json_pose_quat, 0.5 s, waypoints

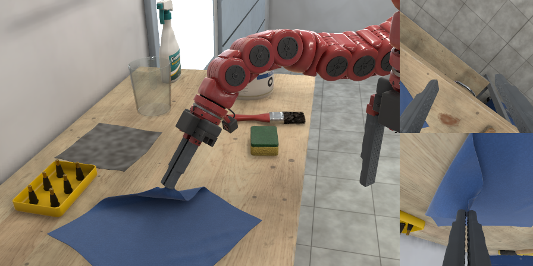R 836 -286 65, 63 7 -77, -11 99 0, 3. L 707 97 221, 0 0 -100, 0 100 0, 80. Camera 1096 342 529, -41 -78 -47, -87 49 -4
{"right": {"position": [0.836, -0.286, 0.065], "rotation": [0.336, -0.052, 0.940, 0.019], "gripper": 0.003}, "left": {"position": [0.707, 0.097, 0.221], "rotation": [0.002, 0.000, -1.000, 0.000], "gripper": 0.080}}

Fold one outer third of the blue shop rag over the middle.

{"right": {"position": [0.772, -0.269, 0.045], "rotation": [0.342, -0.026, 0.939, 0.009], "gripper": 0.006}, "left": {"position": [0.706, 0.096, 0.221], "rotation": [0.002, -0.001, -1.000, 0.000]}}
